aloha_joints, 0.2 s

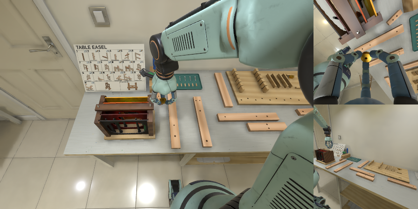R joints -29 11 111 -4 53 86, 371 201 271, 0 0 -100, 57 -82 0, 22, tips 0 -19 147, 17 9 146, -15 9 147. Torso joints 302. Base. Camera 40 214 742, 54 2 -84, 5 -100 0
[-0.502, 0.185, 1.944, -0.064, 0.928, 1.506, 0.15, 0.000, -0.019, 0.147, 0.017, 0.009, 0.146, -0.015, 0.009, 0.147, 0.302, 0.000, 0.000, 0.000]

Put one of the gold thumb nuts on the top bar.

[-0.500, 0.183, 1.946, -0.062, 0.928, 1.503, 0.04, 0.000, -0.014, 0.144, 0.011, 0.006, 0.143, -0.009, 0.006, 0.144, 0.302, -0.001, 0.014, 0.000]
